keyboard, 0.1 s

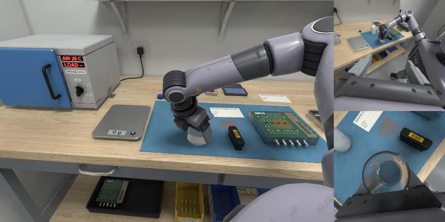R 99 346 457, 37 87 32, 66 0 -75, 72. L -263 33 61, 69 45 56, 64 -4 -77, 94. Camera 383, 0 51 86, 100 0 0

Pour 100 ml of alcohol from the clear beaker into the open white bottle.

R> f2 w1 x10
